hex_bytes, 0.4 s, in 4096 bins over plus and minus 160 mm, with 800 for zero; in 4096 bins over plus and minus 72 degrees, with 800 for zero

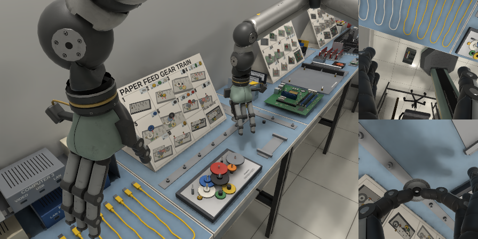R 193 545 817, 0 100 -2, 21 -2 -98, 10, tips 0 -16 129, 23 82 143, 0 11 131, -23 82 143. L -114 306 286, 0 100 0, 49 0 87, 126, tips 0 76 145, 23 -74 147, 0 -74 147, -23 -74 147. Base. Camera 1426, -3 55 84, 100 5 0

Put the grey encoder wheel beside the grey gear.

6B2AFF8038028097EAFFF800800800800800800800800800800800800800800800800800800000800800800800800800800800800800800800800800800
